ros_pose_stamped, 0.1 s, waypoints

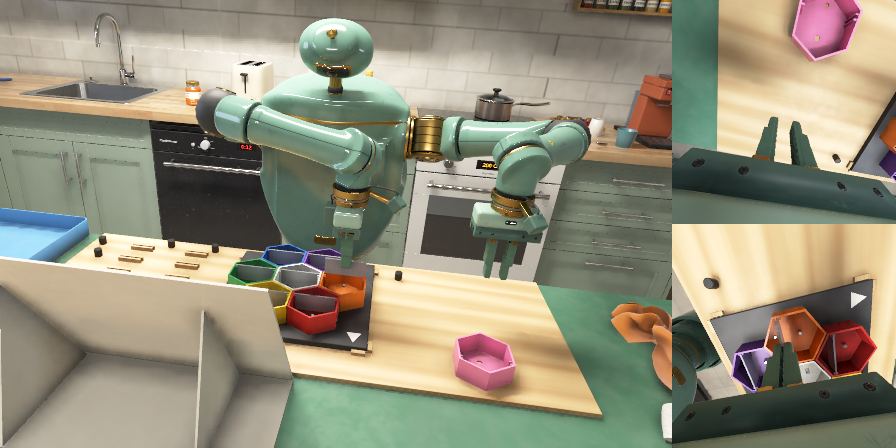R 499 87 93, 0 0 -100, 100 1 0, 2. L 513 358 116, 0 0 -100, 1 -100 0, 18. Base. Camera 1271 144 531, -90 -9 -42, -13 99 6
right_pose: {position: {x: 0.4995, y: 0.0871, z: 0.0934}, orientation: {x: -0.705, y: -0.709, z: -0.001, w: 0.000}}
right_gripper: {position: 0.0019}
left_pose: {position: {x: 0.5131, y: 0.3583, z: 0.1163}, orientation: {x: -1.000, y: -0.006, z: -0.001, w: 0.002}}
left_gripper: {position: 0.0180}
base: {forward: 0.0000, left: 0.0000, turn_left: 0.000}

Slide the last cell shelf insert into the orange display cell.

right_pose: {position: {x: 0.4987, y: 0.0859, z: 0.0889}, orientation: {x: -0.706, y: -0.709, z: 0.000, w: 0.001}}
right_gripper: {position: 0.0000}
left_pose: {position: {x: 0.5131, y: 0.3576, z: 0.1168}, orientation: {x: -1.000, y: -0.002, z: 0.002, w: 0.000}}
base: {forward: -0.0002, left: 0.0001, turn_left: 0.000}
